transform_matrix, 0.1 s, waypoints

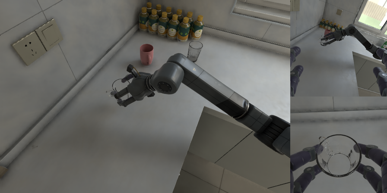R 729 -414 110, 75 -2 -66, -2 -100 0, 62, tips 22 -40 176, 22 41 176, -22 41 176, -22 -40 176. L 614 88 319, 2 -98 -22, -95 -8 30, 151, tips 22 88 176, 22 -88 176, -22 -88 176, -22 88 176. Camera 429 -49 686, 27 -53 -80, -89 -46 0
right matrix: 0.660 -0.020 0.751 0.729 -0.012 -1.000 -0.016 -0.414 0.751 0.002 -0.660 0.110; gripper: 0.062; thumb: 0.022 -0.040 0.176; index: 0.022 0.041 0.176; middle: -0.022 0.041 0.176; ring: -0.022 -0.040 0.176
left matrix: 0.313 -0.950 0.016 0.614 -0.201 -0.083 -0.976 0.088 0.928 0.302 -0.217 0.319; gripper: 0.151; thumb: 0.022 0.088 0.176; index: 0.022 -0.088 0.176; middle: -0.022 -0.088 0.176; ring: -0.022 0.088 0.176

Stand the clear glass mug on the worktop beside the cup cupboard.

right matrix: 0.659 -0.044 0.751 0.740 -0.031 -0.999 -0.032 -0.385 0.752 -0.002 -0.660 0.111; gripper: 0.048; thumb: 0.022 -0.031 0.174; index: 0.022 0.026 0.173; middle: -0.022 0.028 0.174; ring: -0.022 -0.027 0.173
left matrix: 0.313 -0.950 0.016 0.614 -0.200 -0.082 -0.976 0.088 0.929 0.302 -0.216 0.320
